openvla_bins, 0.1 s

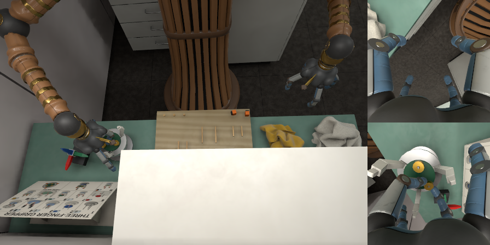R -358 98 1062, 10 33 94, -87 48 -7, 19, tips 0 -20 178, 122 0 174, 1 19 178, -125 0 173. L 558 -162 1080, 10 33 94, -99 2 10, 150, tips 0 85 179, 85 0 179, 0 -84 179, -84 0 179. Base. Camera 1125, -10 -33 -94

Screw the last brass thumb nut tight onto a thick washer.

128 128 129 132 141 163 6 128 128 128 128 128 128 128 128 128 128 128 128 128 128 128 128 128 128 196 128 128 128 128 128 128 128 128 128 128 128 128 128 128 128
